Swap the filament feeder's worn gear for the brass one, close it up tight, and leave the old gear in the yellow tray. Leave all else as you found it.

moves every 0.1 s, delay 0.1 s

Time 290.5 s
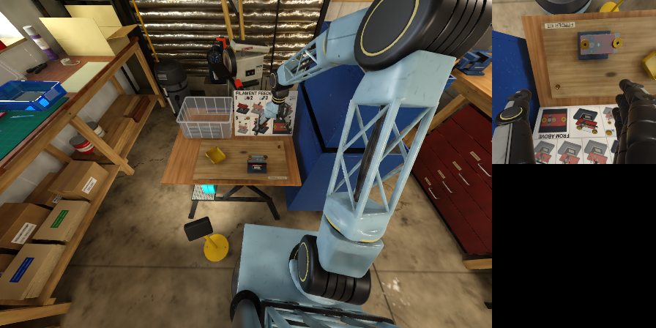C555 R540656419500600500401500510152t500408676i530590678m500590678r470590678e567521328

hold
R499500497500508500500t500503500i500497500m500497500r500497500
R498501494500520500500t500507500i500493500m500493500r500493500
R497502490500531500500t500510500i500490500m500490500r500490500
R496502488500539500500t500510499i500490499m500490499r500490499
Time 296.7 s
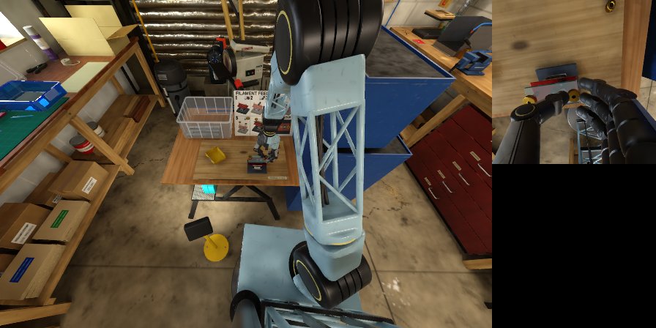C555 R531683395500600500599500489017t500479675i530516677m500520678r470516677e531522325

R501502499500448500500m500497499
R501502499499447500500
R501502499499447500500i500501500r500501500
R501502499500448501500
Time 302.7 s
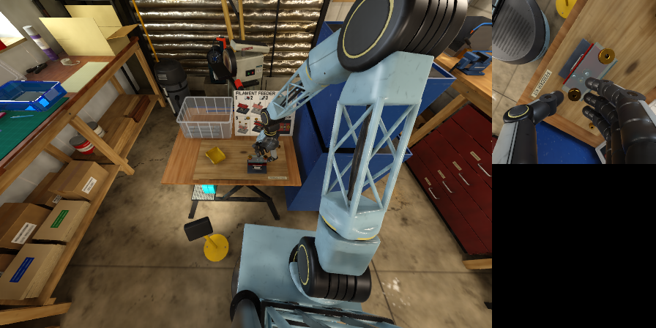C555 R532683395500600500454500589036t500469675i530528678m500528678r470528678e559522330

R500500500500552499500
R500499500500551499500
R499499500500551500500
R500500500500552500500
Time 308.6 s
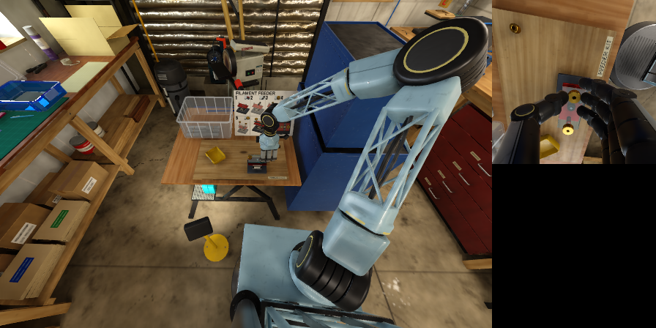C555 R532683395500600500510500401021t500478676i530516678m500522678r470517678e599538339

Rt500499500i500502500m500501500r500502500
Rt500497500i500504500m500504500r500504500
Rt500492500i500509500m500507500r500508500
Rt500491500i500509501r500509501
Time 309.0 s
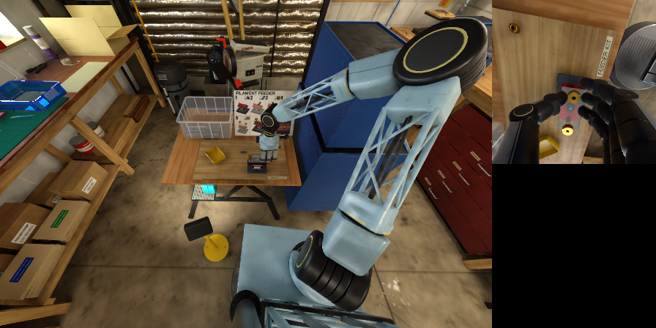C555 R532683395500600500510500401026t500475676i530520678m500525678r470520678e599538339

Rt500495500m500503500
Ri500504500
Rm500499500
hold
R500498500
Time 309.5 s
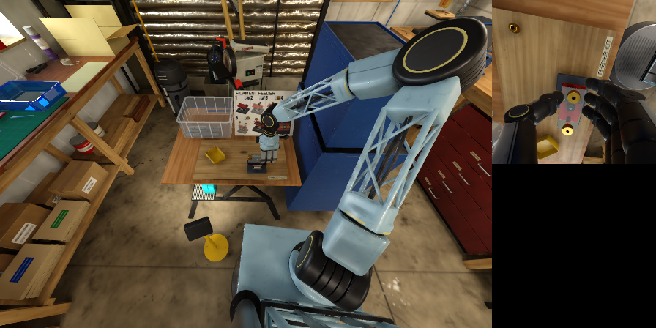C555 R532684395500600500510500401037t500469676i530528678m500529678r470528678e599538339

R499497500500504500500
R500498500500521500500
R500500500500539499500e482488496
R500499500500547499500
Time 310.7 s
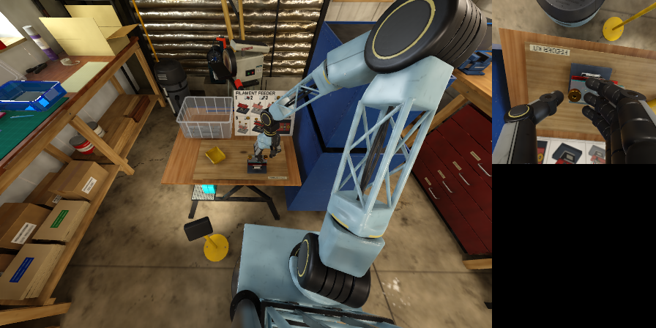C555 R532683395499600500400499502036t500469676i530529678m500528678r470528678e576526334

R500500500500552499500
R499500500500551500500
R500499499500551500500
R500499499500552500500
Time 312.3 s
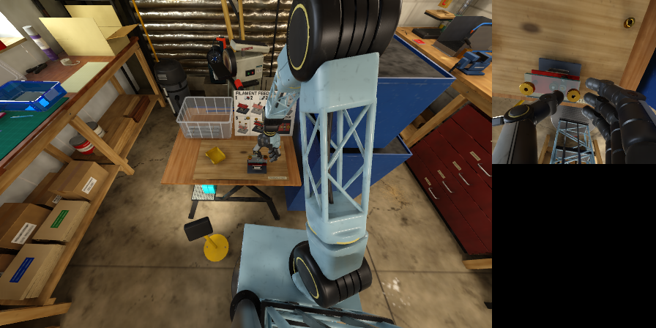C555 R532683395500600500600500500036t500469676i530529678m500528678r470528678e536521326

R500502500500552500500m500499500r500499500
R500501500500538499500t500504500i500497500m500495500r500495500e485503498
R500501500500517499500t500505500i500493500m500494500r500494500
Rt500505500i500496500m500494500r500494500
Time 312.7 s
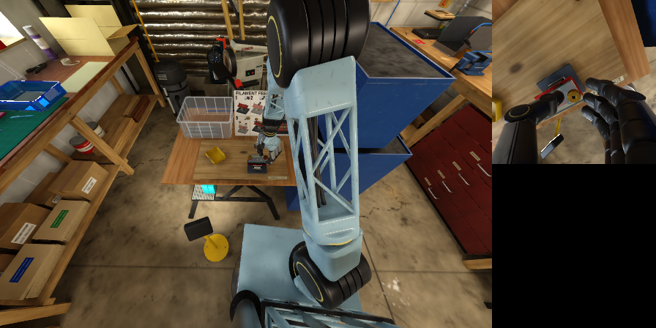C555 R532684395500600500582500443034t500470676i530528678m500527678r470527678e528522325

Rt500505500i500496500m500494500r500495500
Rt500505500i500496500
Rt500505500i500496500m500499500
Rt500503499i500500499m500497499r500498499
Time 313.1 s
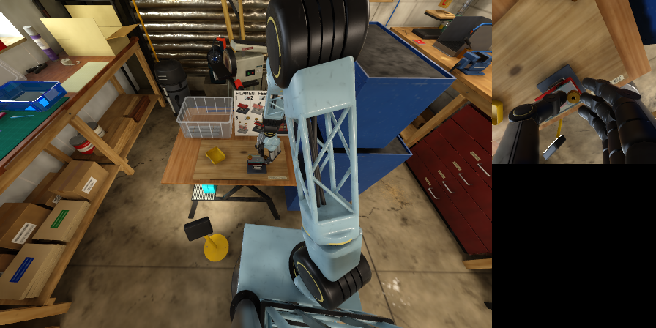C555 R532684395500600500580500440022t500476676i530522678m500521679r470520678e527523325

Rt500507497i500499499m500495498r500496498
Rt500511496i500497499m500492497r500494498
hold
R501499499500487500500t500511496i500496499m500491497r500496499
R501500499500466500500t500511496i500497499m500490497r500497499
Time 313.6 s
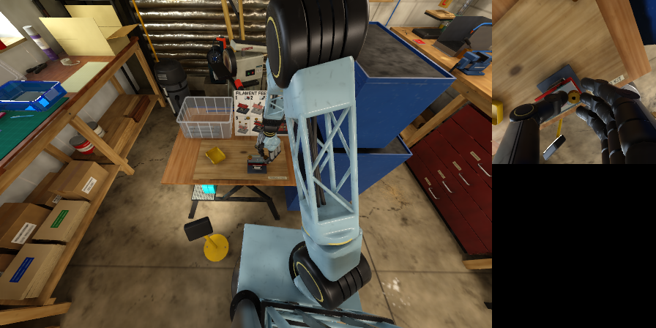C555 R531684395500600500580500441020t500478675i530519677m500521678r470515677e527523325

R501500499500452500500
R500499499500448501500i500499500r500499500
R500499499500447501500t500510496m500491497
R501500499500447500500t500509497
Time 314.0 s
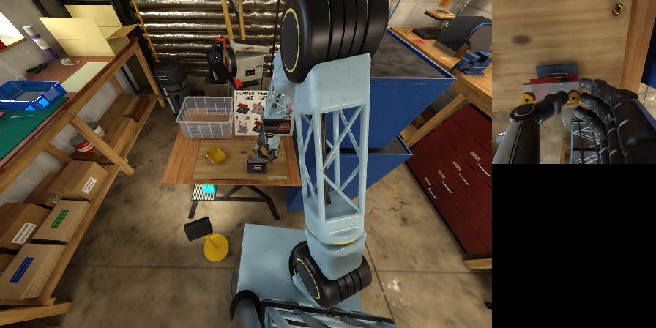C555 R531684395500600500600500497019t500478675i530516676m500521678r470512676e535522326

R501500500500447500500t500508497i500501500r500501500
R501500500500447500500t500507498
R502500500500447501500m500491498
R501500500500447501500
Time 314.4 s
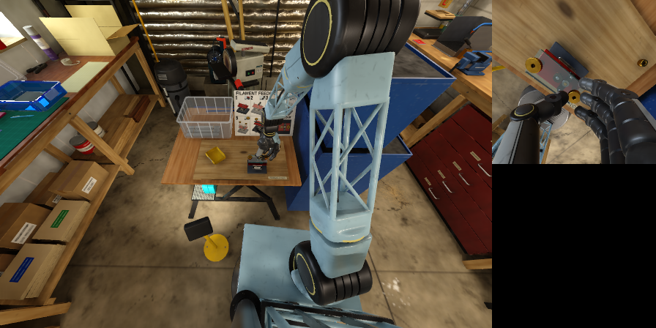C555 R531684395501600500573500569019t500478675i530516676m500521678r470513676e544521328

R501500500499447500500
R501500500500447500500
R501500500500447500500
R501500500500448501500i500500501m500491497r500500501
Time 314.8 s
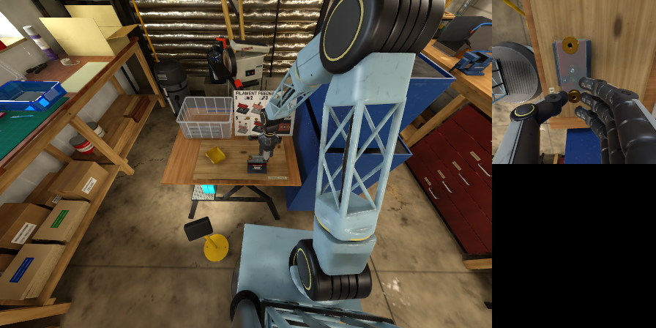C555 R532684395500600500503500600019t500478675i530517676m500521679r470513676e554521330

R500500501499448500500t500506498m500491497
R501500500500447500500t500505498m500492497e528506506
R500501500500447501500t500504499i500501500m500493498r500501500
R501500500500448501500t500503499
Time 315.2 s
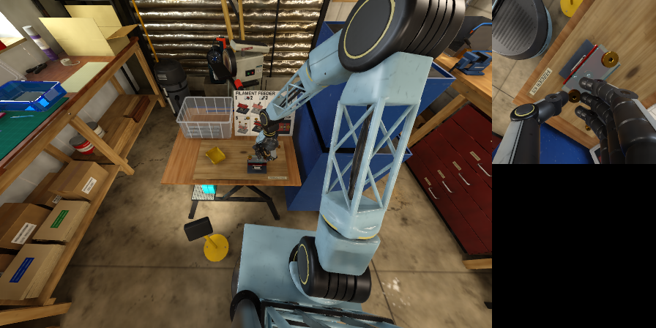C555 R532684395501600500432500573019t500479675i530517677m500521679r470513677e564523332

R500500501500448500500t500502499i500502500m500493498r500502500
R500500500500448500500t500501500
R500501500500449500500t500502499m500492497
R500501500500450500500t500505499i500499500m500491497r500499500
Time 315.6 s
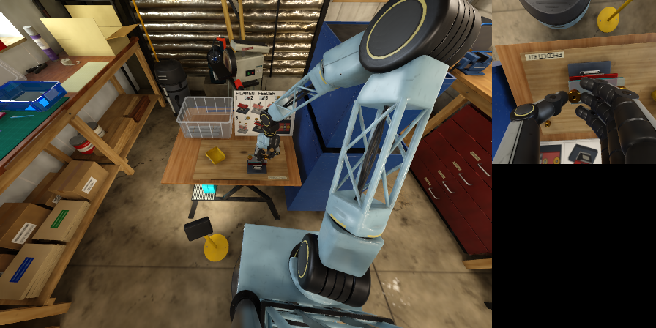C555 R532684395500600500400500504020t500478675i530519677m500521679r470515677e575526334

R500501500500451500500t500507498r500498500
R501500500499451500500i500498499m500491497
R500500500499450500500i500499500
R500501500500450500500t500505498m500492498
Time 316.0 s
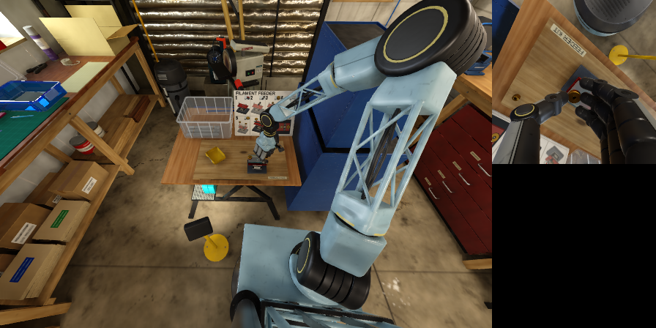C555 R532684395500600500424500435019t500478675i530518677m500521679r470514677e585530337

R500500499500451501500t500504499i500501501m500493498r500501500e528516506
R500500499500452501500t500503499
R501501500500457500500t500503499i500501500
R500500500500475500500i500501500m500494498r500501500
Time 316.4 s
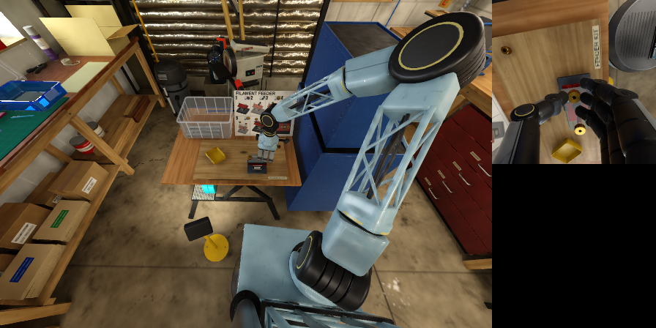C555 R531684395500600500488500401020t500478676i530518677m500521679r470514677e597537339

R500500500500492500500t500503499
Rm500493498
Rt500504499m500492498
Rt500503499m500494498
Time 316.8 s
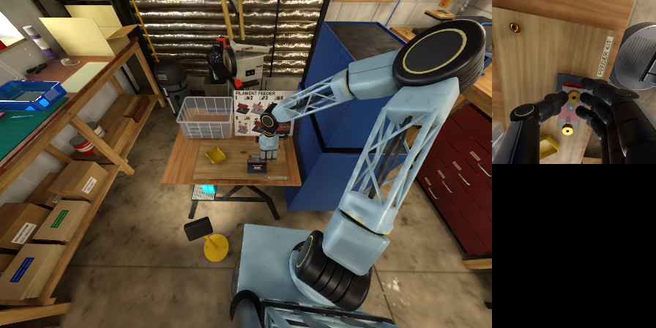C555 R531684395500600500511500401020t500478676i530519677m500521679r470515677e600539340

Rt500501500m500498500
Rt500499500m500501500
Ri500501500r500501500
Rt500499500i500502500m500501500r500502500
Rt500499500i500502500m500501500r500502500
Rt500496500i500504500m500504500r500504500
Rt500492499i500507500m500507499r500510500
Rt500494500r500511501
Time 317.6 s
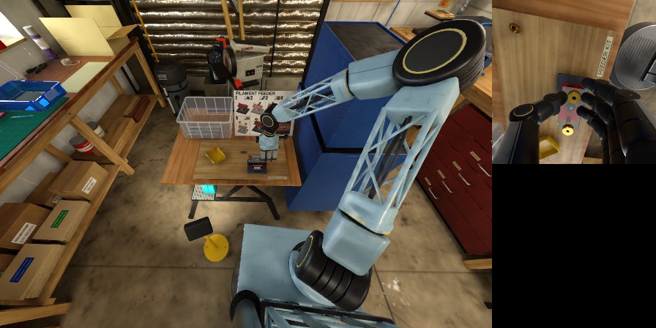C555 R532684395500600500510500401025t500475676i530521677m500524679r470517677e600539340

Ri500505500m500503499
Ri500503501
hold
Rr500501500
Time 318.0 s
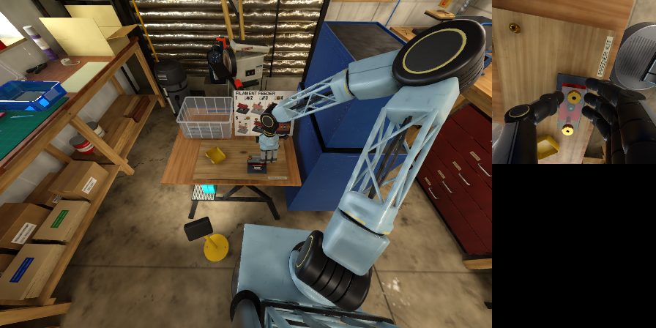C555 R532684395500600500510500401036t500470676i530529678m500529678r470528678e600539340

R501499500
R501497500500504500500
R500498499500521500500
R500499499500539500500
R499499500500547500500e478486494
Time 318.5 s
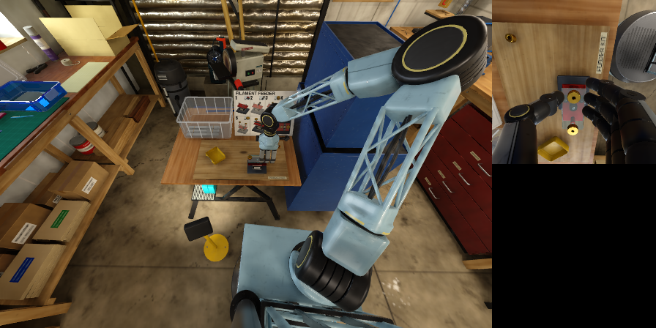C555 R532683395500600500489500401036t500470676i530529678m500529678r470528678e598537339

R500499500500549500500
R500500500500550500500
R499499500500550500500
R500499500500549500500
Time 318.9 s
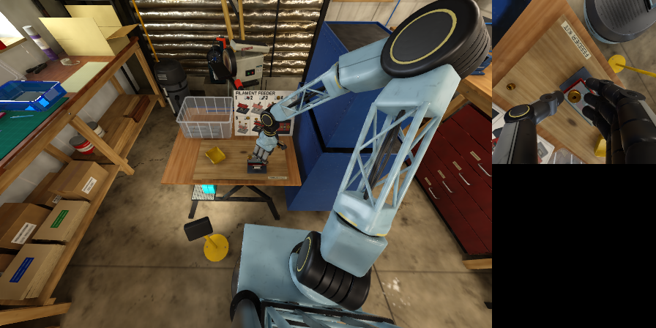C555 R532683395500600500425500434036t500470676i530529678m500529678r470528678e588531336

R500499500500549499500
R500500500500550499500
R500500500500551500500
R500500500500551500500
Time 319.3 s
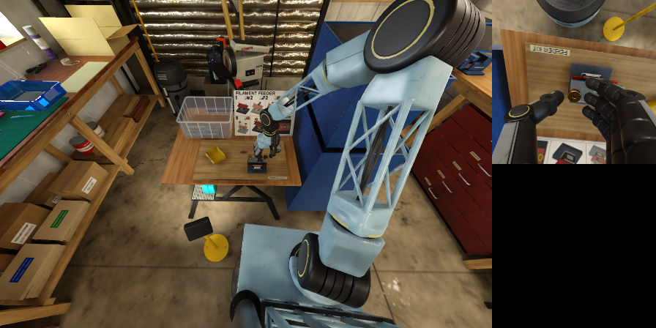C555 R532683395500600500400500503036t500470676i530529678m500529678r470528678e576526334

R500500500500551500500
R499500500500552500500e479494496
R501500499500552500500
R501500500500551500500
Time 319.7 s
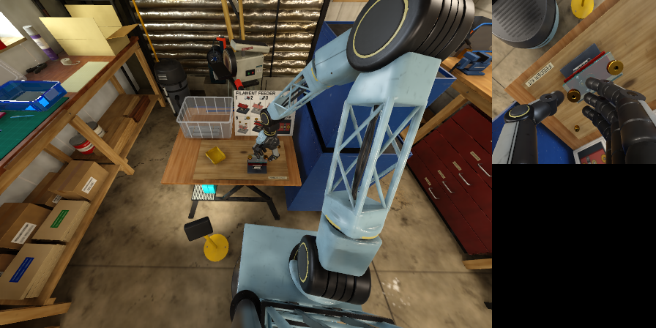C555 R532683395500600500431500572036t500470676i530529678m500529678r470528678e566523332

R500500500500551500500
R500499500500552499500
R501499500500552499500
R500499500500551500500
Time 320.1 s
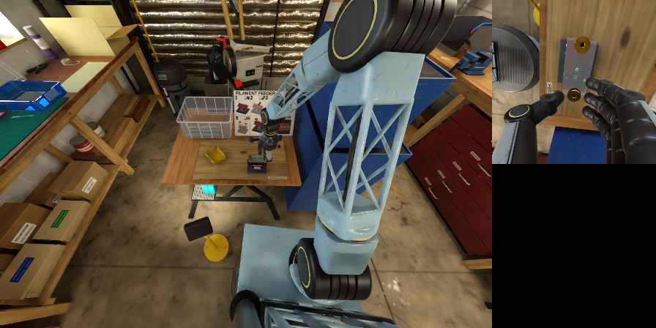C555 R532683395500600500502500600036t500470676i530529678m500529678r470528678e556521330

R500500500500551500500
R500500500500552500500
R499500500500552500500
R500500500500552499500
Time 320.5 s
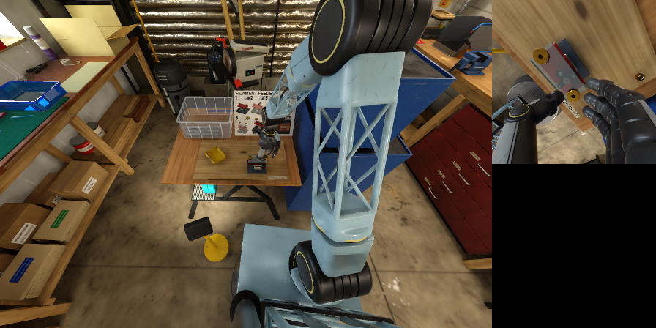C555 R532683395499600500571501570036t500470676i530529678m500529678r470528678e547521328

R500500500500551499500
R499501500500551499500e480501497
R500502499500552500500
R501502499500552500500
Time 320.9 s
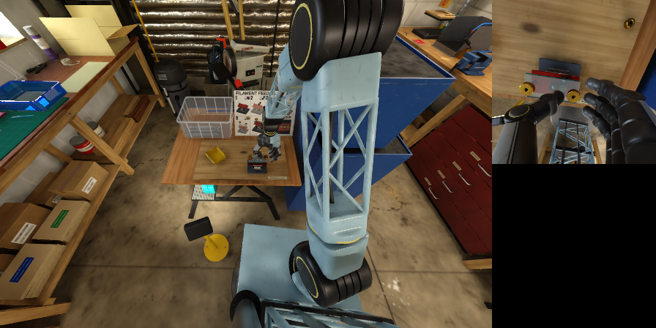C555 R532683395500600499600500500036t500470676i530529678m500529678r470528678e537521326

R500502500500551499500i500499500
R499501500500538499500t500504500i500495500m500496500r500496500
R500500500500517500500t500505500i500494500m500495500r500495500
Rt500505500i500494500m500495500
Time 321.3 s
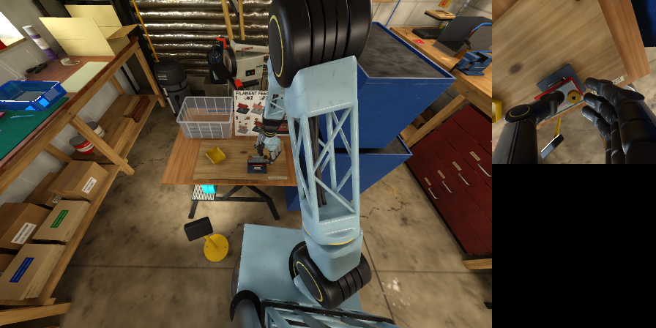C555 R532684395500600500580500441033t500471676i530526678m500527678r470526678e528523325

Rt500505500i500494500m500495500r500495500
Rt500505500m500495500r500495500
Rt500501500i500499500m500500499r500501500
Rt500503498i500499499m500500499r500500499
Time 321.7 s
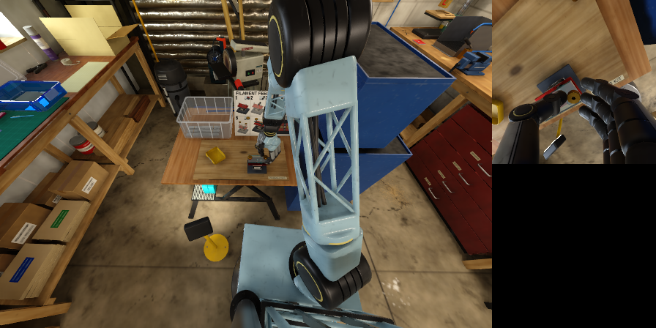C555 R532684395500600500580500440023t500476676i530520678m500522678r470521678e528523325

Rt500508497i500497498m500498499r500498499
Rt500512496i500495498m500495499r500495499
Rr500496499
R501500499500487500500t500511496i500496499m500494499r500496499
R501500499500466500500m500493498
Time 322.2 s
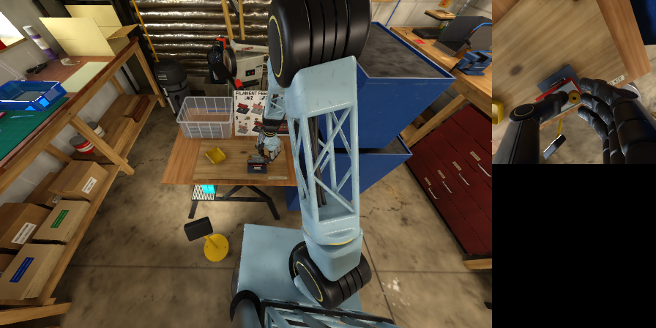C555 R531684395500600500580500441020t500478675i530516676m500522677r470518677e528523325

R501500499500452500500
R501500499500448500500i500498500r500498500
R501500499500447500500m500492498
R502500499500447500500t500510497
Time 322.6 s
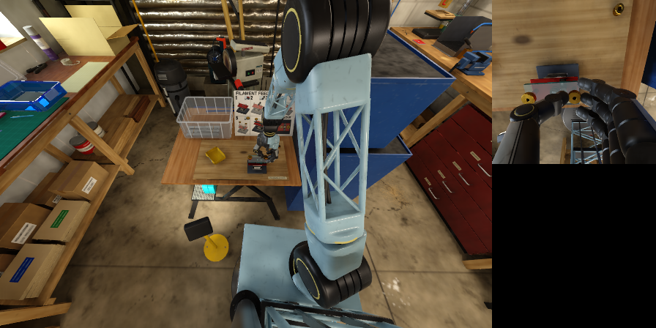C555 R531684395500600500600500498019t500479675i530513676m500522678r470516676e535522327

R502500500500447501500
R502500500500447501500
R502500500500447501500m500491498
R502500501500448500500m500492498
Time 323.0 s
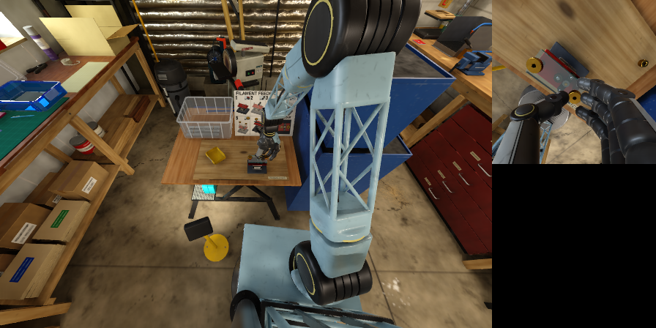C555 R531684395500600500572500569019t500479675i530512676m500522678r470515676e544521328

R502501501500448500500t500508497r500501500
R502501501500447500500t500507498i500501500m500493498e528503506
R502500501500447501500t500506498
R501500502500447501500r500501500
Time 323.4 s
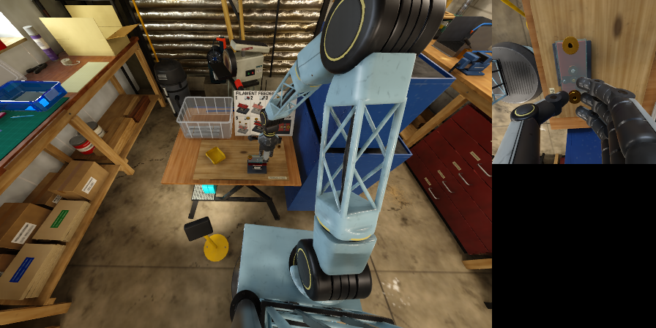C555 R532684395501600500503500600019t500479675i530512676m500522678r470515676e554522330

R501500502500447500500
R501500501500447500500
R500500501500448500500t500507498
R501500501500448500500
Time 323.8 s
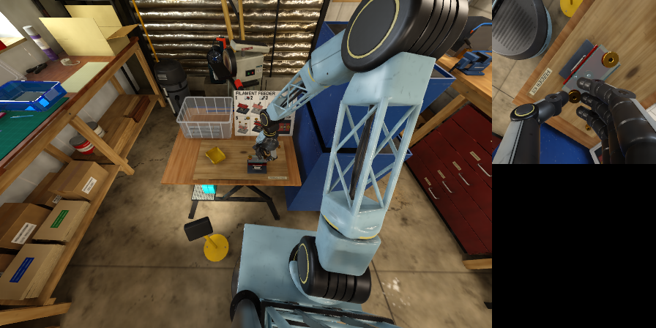C555 R532684395500600500432500573020t500479675i530513676m500522678r470516676e565523332

R501500501500448500500t500508497m500492498
R500501501499447501500r500499500
R500501500499448501500t500507498
R500501500500450500500
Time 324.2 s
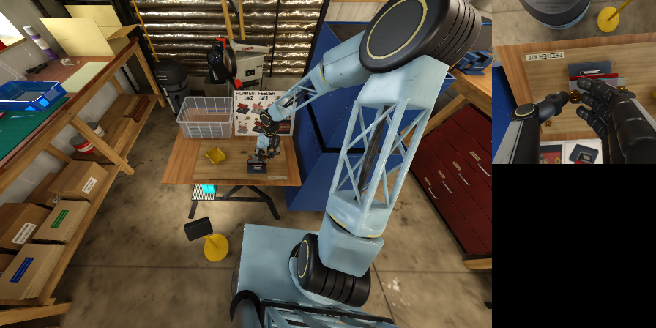C555 R532684395500600500401500514019t500479675i530513676m500522678r470516676e575526334

R499501500500451500500
R499501500500451500500t500506499r500501501
R500501500500451501500t500505499i500501501m500493498e529515506
R500501499500452500500t500504499m500494498r500501501
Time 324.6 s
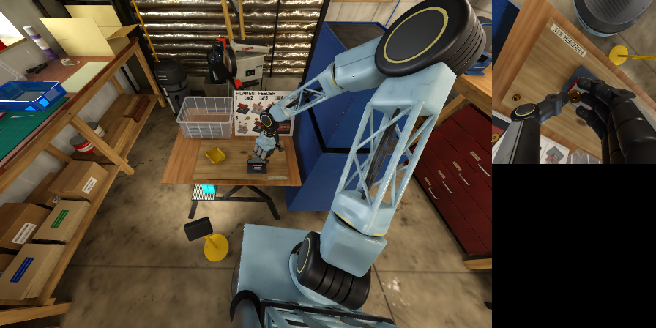C555 R532684395500600500424500435019t500479675i530513676m500522678r470515677e586531337

R501501499500452500500t500503499i500502501m500495498r500502500
R500501499500453500500t500501500i500502501m500495499
R500501499500456500500m500496499r500502500
R500501500500472500500
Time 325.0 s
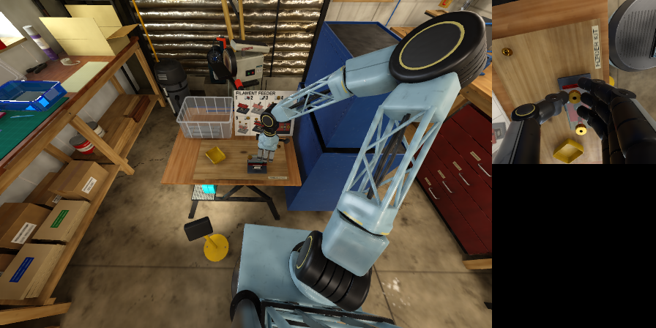C555 R532683395500600500486500401020t500478676i530515677m500522678r470517677e597537339

Rt500501499i500501500
R500501499m500497499
Ri500501500
hold
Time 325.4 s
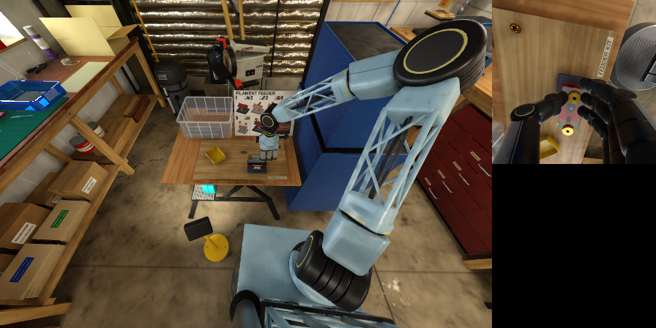C555 R532684395500600500510500401021t500477676i530517678m500522678r470518677e600539340

Rt500501500m500499500
R500500500t500500501m500501500
Rt500499500r500501500
Ri500501500m500502500r500502500
Rt500499500i500502500r500502500
Rt500497500i500504500m500503500r500504500
Rt500494500i500509500m500506500r500507500
Rt500494500i500509501r500507501
Rm500503500
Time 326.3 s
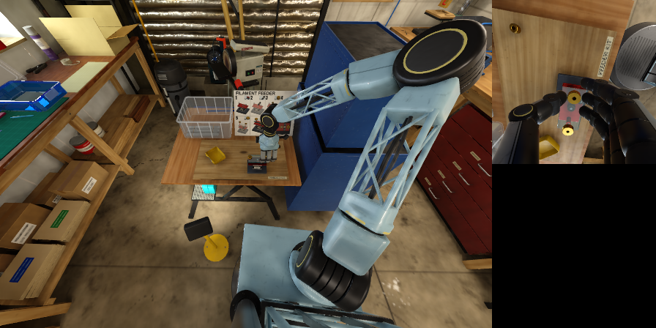C555 R532684395500600500510500401029t500474676i530521678m500526678r470523677e600539340

Ri500504500
Rr500502500
Rr500501500
R500498500e505502500
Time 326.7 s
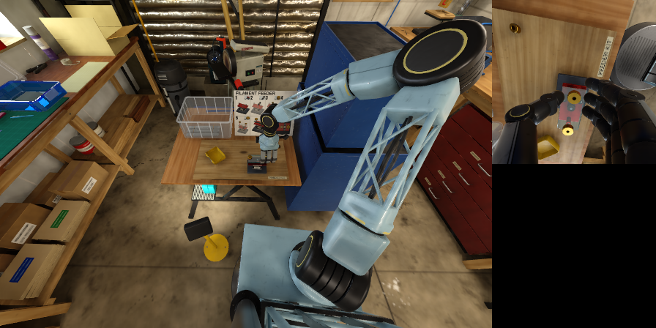C555 R532684395500600500510500401036t500470676i530528678m500529678r470528678e600539340

R500497500500503500500e503501499
R500498500500519500500e492493497
R500499499500537500500
R500499499500547500500
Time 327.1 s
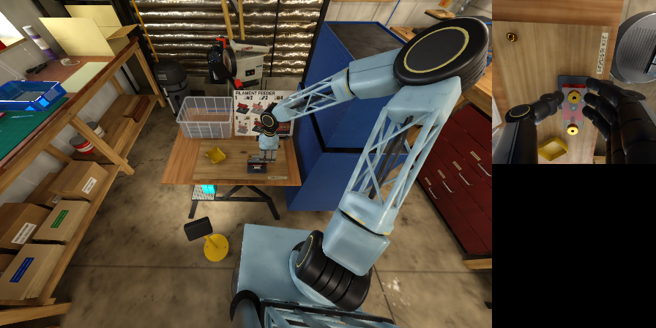C555 R532683395500600500491500400036t500470676i530528678m500529678r470528678e599538339

R501499500500549500500
R500499500500549500500
R499500500500549500500
R500499500500549500500
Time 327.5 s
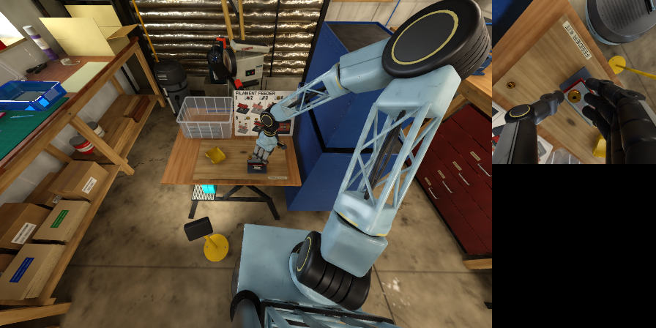C555 R532683395500600500427500432036t500470676i530528678m500529678r470528678e589531336

R500499501500549500500
R500500500500550500500
R500500499500550500500
R500500499500549500500
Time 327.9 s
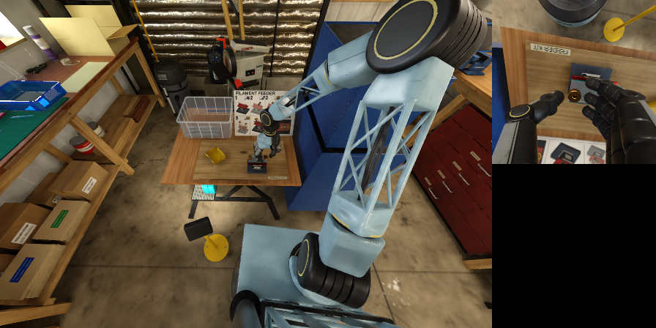C555 R532683395500600500400500500036t500470676i530528678m500529678r470528678e577526334

R500499500500550500500
R500500500500551500500
R500500500500552500500e479495496
R500500500500552500500
